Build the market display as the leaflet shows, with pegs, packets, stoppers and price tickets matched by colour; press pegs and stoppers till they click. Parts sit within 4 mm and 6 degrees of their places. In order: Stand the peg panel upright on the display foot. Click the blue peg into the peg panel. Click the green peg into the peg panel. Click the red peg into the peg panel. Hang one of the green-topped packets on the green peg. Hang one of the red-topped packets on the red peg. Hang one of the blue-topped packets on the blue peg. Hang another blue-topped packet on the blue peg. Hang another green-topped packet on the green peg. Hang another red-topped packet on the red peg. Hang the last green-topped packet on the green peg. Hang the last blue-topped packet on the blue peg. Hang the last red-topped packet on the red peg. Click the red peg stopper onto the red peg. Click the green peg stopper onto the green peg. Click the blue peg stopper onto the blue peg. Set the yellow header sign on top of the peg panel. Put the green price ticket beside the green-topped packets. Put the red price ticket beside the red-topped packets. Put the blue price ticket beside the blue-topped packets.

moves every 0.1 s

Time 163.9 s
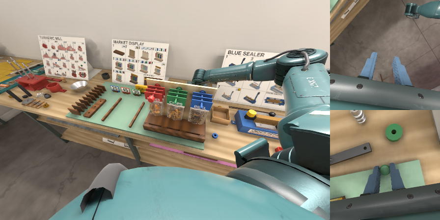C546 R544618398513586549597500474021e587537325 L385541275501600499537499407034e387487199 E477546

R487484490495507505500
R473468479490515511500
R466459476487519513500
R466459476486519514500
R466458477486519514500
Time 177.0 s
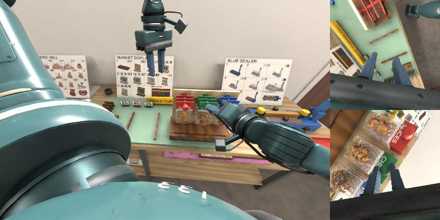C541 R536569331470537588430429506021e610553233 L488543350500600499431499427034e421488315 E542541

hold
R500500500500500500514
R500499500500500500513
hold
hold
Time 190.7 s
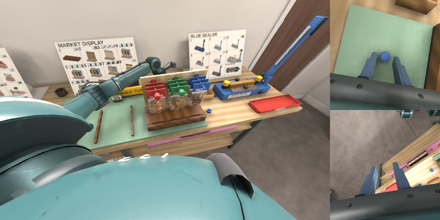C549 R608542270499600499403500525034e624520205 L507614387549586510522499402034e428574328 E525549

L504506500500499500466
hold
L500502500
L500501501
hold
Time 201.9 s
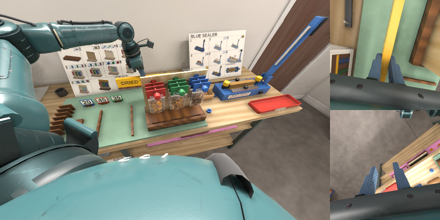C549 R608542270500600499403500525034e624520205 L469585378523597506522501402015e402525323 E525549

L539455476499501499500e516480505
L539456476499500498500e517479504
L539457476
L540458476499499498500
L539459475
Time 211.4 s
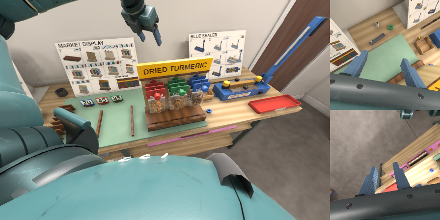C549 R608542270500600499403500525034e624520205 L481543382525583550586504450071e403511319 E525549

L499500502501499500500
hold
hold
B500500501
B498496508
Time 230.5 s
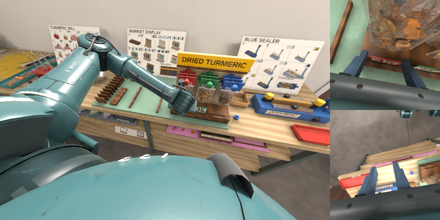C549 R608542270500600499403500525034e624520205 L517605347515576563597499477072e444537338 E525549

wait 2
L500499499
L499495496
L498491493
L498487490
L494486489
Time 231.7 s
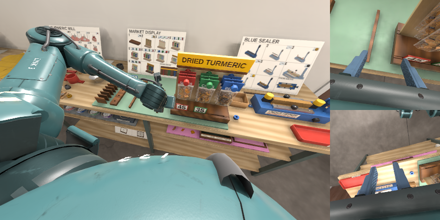C549 R608543270499600499403500525034e624521205 L492598346516576563597499476072e419533333 E525549

L456501534
L460503540
L464503544
L468504546
L470503547
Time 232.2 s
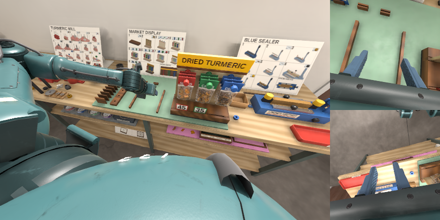C549 R608543270499600499403500525034e625520204 L472599369515576563597500477072e396535320 E525549

L470503548e490500490
L469503548e493498493
L470502548
L469502546
L467502546
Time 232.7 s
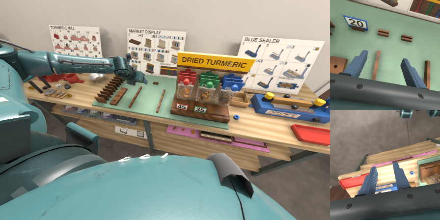C549 R608542270499600499403500525034e624520205 L457600393515576563597500477072e392535317 E525549

L466502546500499500500
L467503544e508498507
L470503540e509501508
L477503531e508505507
L485504520
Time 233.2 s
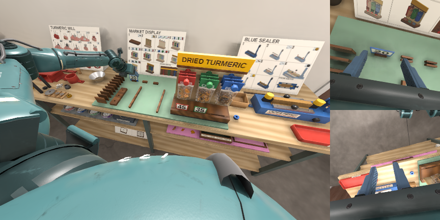C549 R608542270500600499403500525034e624520205 L440602416515576563597500477072e396536320 E525549

L494502510
hold
hold
hold
L501510504500500499500
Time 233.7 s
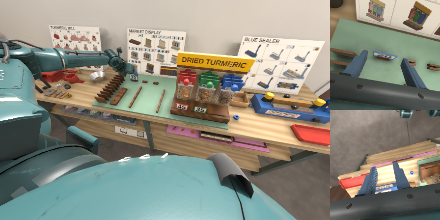C549 R608542270499600499403500525034e624520205 L439602417515576563597500477072e397536321 E525549

L502519508
L502520510
L502515509
L501509505
L501504503500500500479
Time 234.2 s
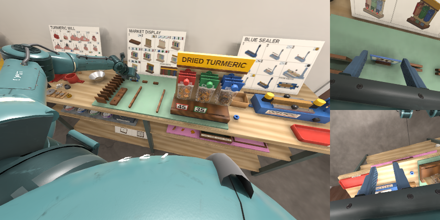C549 R608542270500600499403500525034e624520205 L440611421515576563597499477071e402540325 E525549

L500502502
L500501501
hold
hold
hold
L500491500500501500490
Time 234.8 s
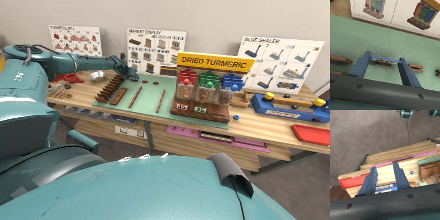C549 R608542270499600499403500525034e624520205 L440611422515576563597499477059e403540325 E525549

L502481497
L514477481500500500500
L528481463
L534485454500499501500e485492488
L534490451e488495490
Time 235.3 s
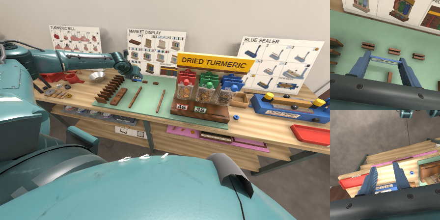C549 R608543270500600499403500525034e624521205 L451601406515576563597500477059e396537320 E525549

L534493449e491497492
L533494448e495497495
L531494448499501500500
L530494447
L530494447499501501500
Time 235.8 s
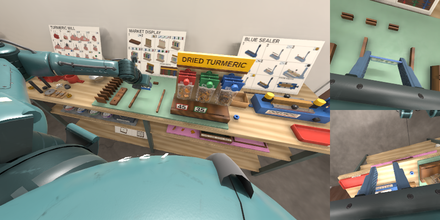C549 R608542270499600499403500525034e624520205 L468597378515576563597500477059e393535318 E525549

L532495447499501501500
L534496449499501501500e519495516
L536496451499502501500e529492521
L540496454e540491526
L544496458499501500500e551492528
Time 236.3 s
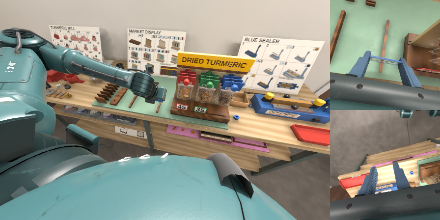C549 R608542270500600499403500525034e624520205 L486595354515577562597501474059e406532327 E525549

L548498464e560495527
L551499469500501500500e568498522
L555502475e569501517
L557503480e568504510
L559504484500500499500e567506503
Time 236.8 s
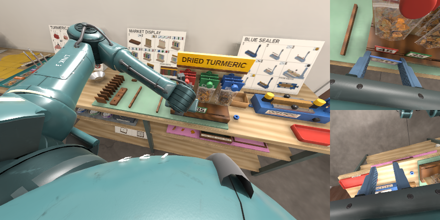C549 R608542270500600499403500525034e624520205 L517595337516577561596501474059e442531338 E525549

L559504488501500498500e562507497
L560505491501499498500e559508492
L560505494e555509488
L559506499501499499500e552511484
L555507503e544511483
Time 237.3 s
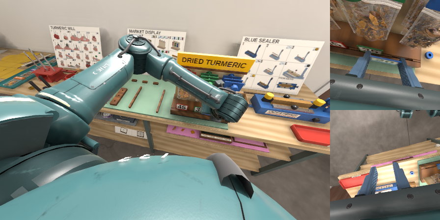C549 R608542270500600499403500525034e624520205 L549598334515576563597500476059e474536333 E525549

L543506504501500498500e533509485
L529504505e522507489
L514502505501500499500e509503495
L504500503
hold
hold
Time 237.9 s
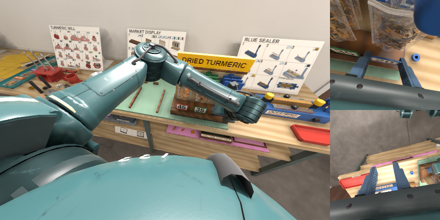C549 R608542270500600499403500525034e624520205 L560600335516575564597499477059e485539328 E525549

hold
hold
L501501502
L502503503
L502504503
L502504503
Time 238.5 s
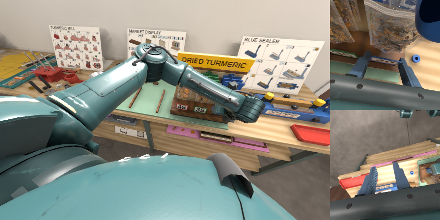C549 R608542270499600499403500525034e624520205 L560601336516575564597499477059e485540328 E525549

L501504502
L501505501
L500505500
L500505500
L500506501
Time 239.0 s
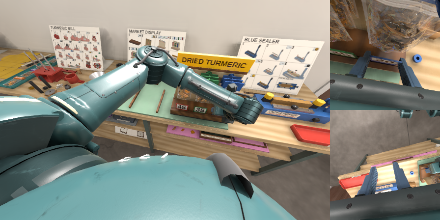C549 R608542270500600499403500525034e624520205 L561603337516575564597499477059e485541327 E525549

L500507501
L500506501
L500505501
L501505501
L500506501
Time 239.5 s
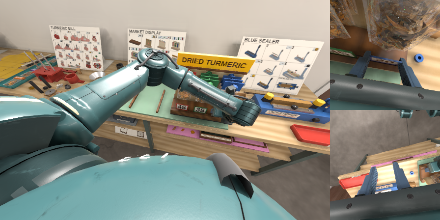C549 R608542270500600499403500525034e625520205 L561605337516575564597499477059e486543327 E525549

L500500500
hold
hold
hold
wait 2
L500500500500500500514
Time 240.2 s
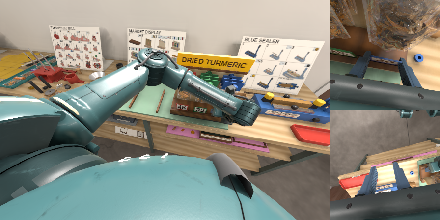C549 R608542270499600499403500525034e624520205 L561605337516575564597499477059e485543327 E525549

L500500500500500500513
hold
hold
hold
hold
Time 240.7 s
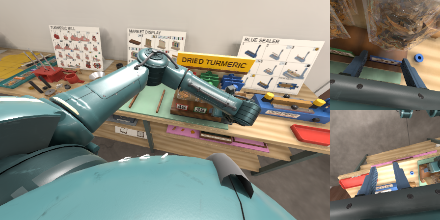C549 R608542270500600499403500525034e624520205 L561605337516575564597499477072e485543327 E525549

L500498498
L499494495
L498490491
L497487490
L487486491
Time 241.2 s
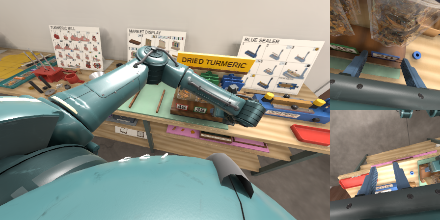C549 R608542270499600499403500525034e624520205 L560601333516575564597499477072e485541327 E525549

L466488496499500500500e473488514
L450491501e458488520
L444493504499501500500e451490519
L443496505498501501500e448491516
L443497507e447491512
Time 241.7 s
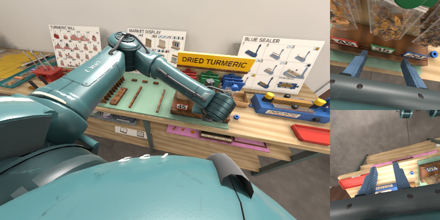C549 R608542270499600499403500525034e624520205 L535596333517576562597498475072e464535336 E525549

L443497508498500501528
L443499509
L444498513499500501500
L446497516e437495492
L448497519e436493486
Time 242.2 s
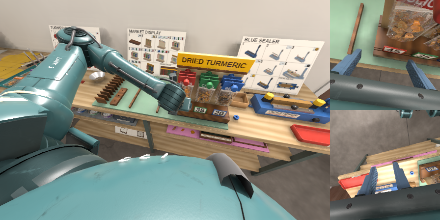C549 R608543270499600499403500525034e624520205 L508595338517578560597498475097e431533336 E525549

L451497524500499501500
L454496530
L457495535501499500500
L460494539503499500500
L464494539503499500500e464502474
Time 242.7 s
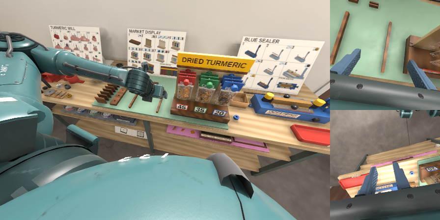C549 R608542270499600499403500525034e625520205 L481592356516577562597499476100e400534323 E525549

L470494535502499499500e473502478
L478495525e482502484
L485497515501499500500
hold
L499499502
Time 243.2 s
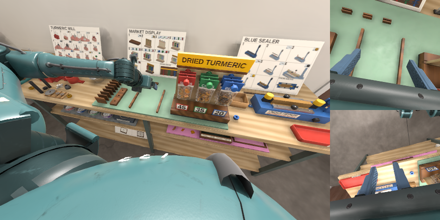C549 R608543270500600499403500525034e624520205 L470590368516575564597499477100e391535315 E525549

hold
hold
hold
hold
hold
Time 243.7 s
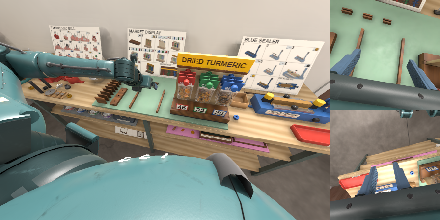C549 R608543270499600499403500525034e624520205 L470590368516575564597499477100e391535316 E525549

hold
hold
hold
hold
hold
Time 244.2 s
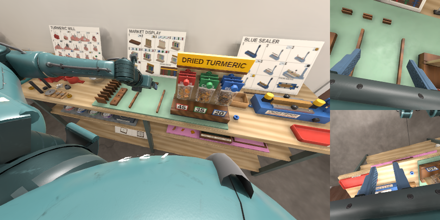C549 R608543270499600499403500525034e624520205 L470590368516575564597499477100e391535316 E525549

done
